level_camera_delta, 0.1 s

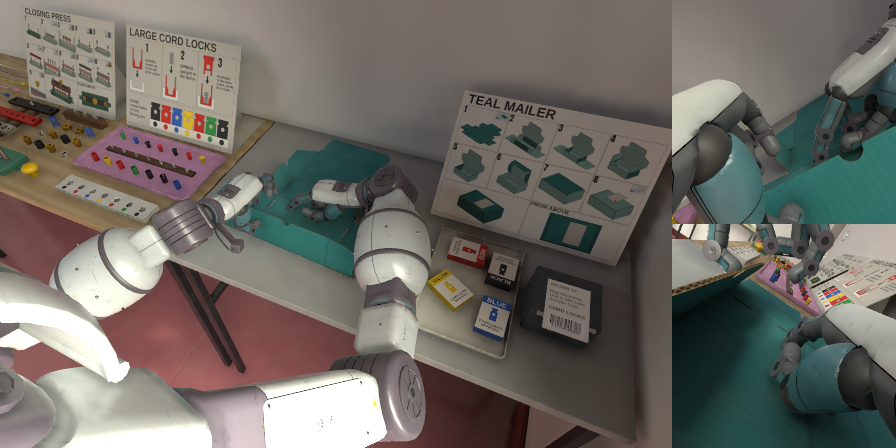R -69 763 704, -32 93 17, -82 -36 44, 0, tips 44 95 117, 40 136 150, 7 50 80. L -196 685 669, 19 88 43, -35 47 -81, 36, tips 23 -19 140, 23 -96 142, 8 -54 93. Base. Camera 1548, -2 74 67, 100 3 0

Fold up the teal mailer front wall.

R500515496497498493500t500500500i501477506m500500500 L506501517509492496498t499498499m500500501 B500500500
